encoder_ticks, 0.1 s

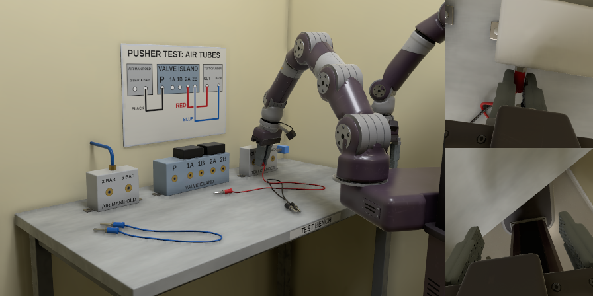R joints -40 10 9 126 0 35 40, 286 0 94, 0 0 -100, 0 -100 0, 94. L joints 7 41 4 88 -10 34 30, 567 273 57, 22 12 -97, 49 -87 0, 14. Torso joints 652. Base. Camera -932 766 393, 96 -23 -18, -23 -97 1
1593,2160,2153,3483,2047,2444,2504,94,2129,2516,2091,3051,1938,2435,2385,14,652,0,0,2048

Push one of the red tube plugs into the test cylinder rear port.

1593,2163,2153,3480,2047,2445,2503,94,2135,2541,2082,3016,1938,2444,2377,0,652,0,0,2048
